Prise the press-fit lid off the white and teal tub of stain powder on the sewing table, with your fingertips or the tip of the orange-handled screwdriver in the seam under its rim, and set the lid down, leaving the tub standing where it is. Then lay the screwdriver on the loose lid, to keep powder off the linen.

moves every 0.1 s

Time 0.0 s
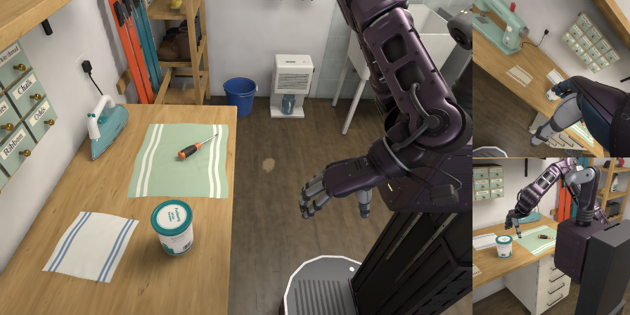C544 R542604325499600500400499501081t513490603i518589604m503590605r489590602l476588586e555538389

hold
Rt506503501i500503499m500501500
Rt531522501i501508497m500508499r500503499
Rt548548489i503520488m500521494r499511496l498504498
Rt542569472i504526481m500528489r497523487l495508494
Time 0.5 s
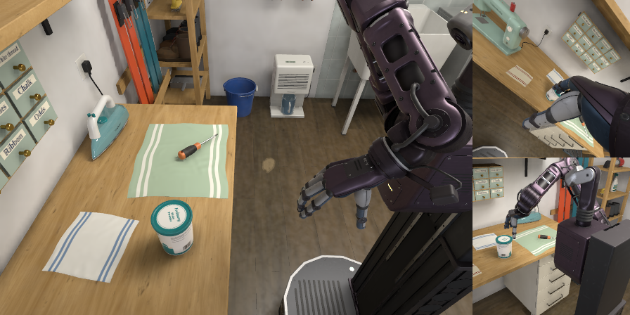C544 R542604325499600500400499501076t544510604i519597601m503599604r489594601l476589585e555538389

Rt509574461i504523481m500525486r496526483l492513489
Rt488552470i502514487m500517487l492512488
Ri501504496m501508493r499508492l495506494
Ri500499501m501502498
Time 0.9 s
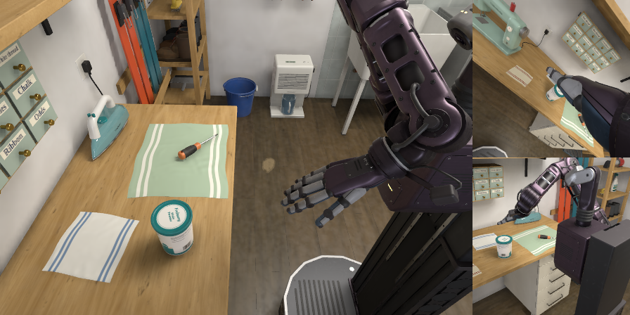C544 R542604325499600500400499501027t554583564i522618585m503626588r485620584l468600575e555538389

Ri499484509m500491507r500497502l499501499
Rt501498501i498466509m500470513r501481511l501492505
Rt501497503i498458500m500455507r502461512l504475509
Rt503496502i499469493m500458497r503457503l505464503
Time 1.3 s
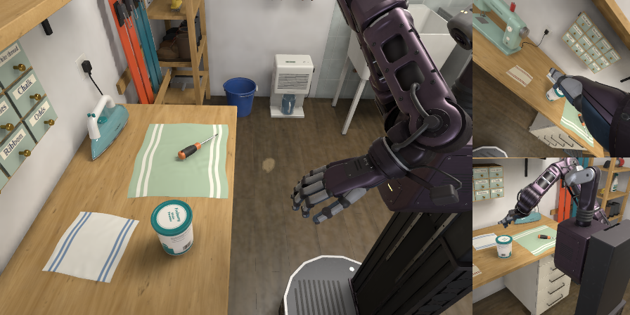C544 R542604325499600500400499501001t551584564i520590596m504605600r486607592l468595579e555538389

Rt503498501r502468494l504470496
Rm500491496r501484494
Rt501499501m500497498r500494497
Rl501497498
